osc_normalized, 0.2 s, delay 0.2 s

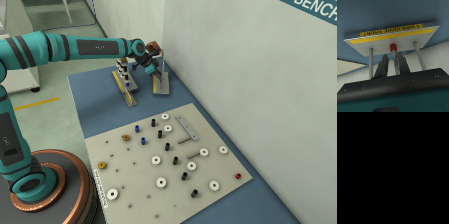R 849 -44 59, 54 -32 -78, 51 86 0, 25. Base. Camera 305 -653 701, 48 45 -75, 76 -64 10

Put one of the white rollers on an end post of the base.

[-0.002, -0.001, 0.283, 0.000, 0.000, 0.000, 0.55, 0.000, 0.000, 0.001]
